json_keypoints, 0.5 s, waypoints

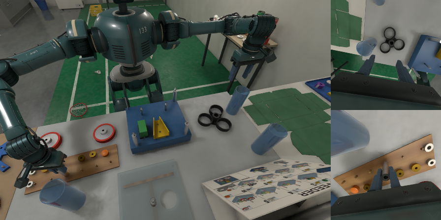R 489 -409 68, 0 0 -100, -22 -98 0, 19. L 417 412 292, 0 0 -100, -7 -100 0, 60. Base. Camera 826 -76 693, -62 22 -76, 32 95 1
{"right": {"points": [489.2, -409.4, 187.5, 493.6, -390.0, 67.6, 485.2, -427.9, 67.4]}, "left": {"points": [416.6, 412.0, 412.2, 413.7, 372.1, 292.3, 419.4, 451.6, 292.2]}, "base": [0.0, 0.0, 0.000]}

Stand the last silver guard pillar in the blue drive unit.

{"right": {"points": [483.2, -400.5, 363.9, 486.3, -390.2, 243.9, 481.2, -409.6, 243.8]}, "left": {"points": [416.7, 411.8, 412.1, 413.8, 371.8, 292.1, 419.5, 451.4, 292.0]}}
